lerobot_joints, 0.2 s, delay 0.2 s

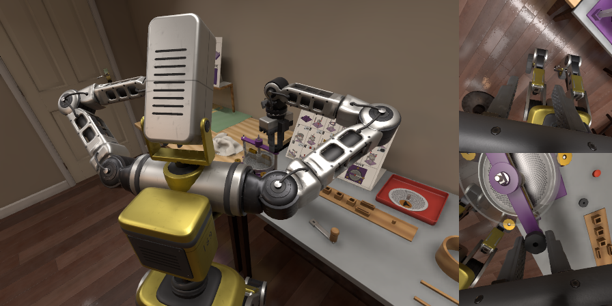R joints 115 47 -91 115 -68 98 -162, 368 -168 268, 1 0 -100, 77 -64 0, 28. L joints 139 54 -94 131 -45 97 -103, 246 174 323, 0 0 -100, -4 -100 0, 48. Torso joints 363. Base. Camera -339 -269 704, 78 31 -54, 31 -95 -10
{"right_j1.pos": 114.7, "right_j2.pos": 47.1, "right_j3.pos": -91.0, "right_j4.pos": 114.5, "right_j5.pos": -67.8, "right_j6.pos": 98.3, "right_j7.pos": -161.5, "right_grip.pos": 25, "left_j1.pos": 138.9, "left_j2.pos": 53.6, "left_j3.pos": -94.4, "left_j4.pos": 130.7, "left_j5.pos": -45.1, "left_j6.pos": 97.3, "left_j7.pos": -103.4, "left_grip.pos": 44, "t1.pos": 362.6, "forward.pos": 0.0, "left.pos": 0.0, "turn_left.pos": 0.0}

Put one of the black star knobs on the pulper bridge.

{"right_j1.pos": 114.5, "right_j2.pos": 47.2, "right_j3.pos": -91.5, "right_j4.pos": 114.7, "right_j5.pos": -67.8, "right_j6.pos": 97.6, "right_j7.pos": -155.9, "right_grip.pos": 16, "left_j1.pos": 138.9, "left_j2.pos": 53.6, "left_j3.pos": -94.4, "left_j4.pos": 130.6, "left_j5.pos": -45.1, "left_j6.pos": 97.3, "left_j7.pos": -103.5, "left_grip.pos": 44, "t1.pos": 362.4, "forward.pos": 0.0, "left.pos": 0.0, "turn_left.pos": 0.0}
